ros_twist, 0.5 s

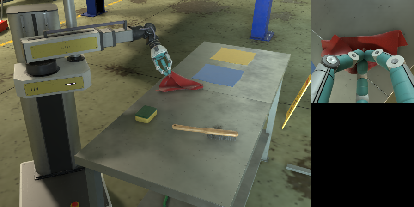R 125 614 85, 67 22 -71, -50 -58 -64, 1, tips 0 -5 146, 6 8 146, -8 5 143. Camera 1637 34 792, -83 28 -48, 32 95 0

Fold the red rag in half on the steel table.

twist: {linear: {x: 0.118, y: -0.041, z: -0.031}, angular: {x: -0.11, y: 0.17, z: -0.02}}
gripper: {position: 0.033}
thumb: {thumb_x: 0.000, thumb_y: 0.000, thumb_z: 0.000}
index: {index_x: 0.000, index_y: 0.000, index_z: 0.000}
middle: {middle_x: 0.000, middle_y: 0.000, middle_z: 0.000}
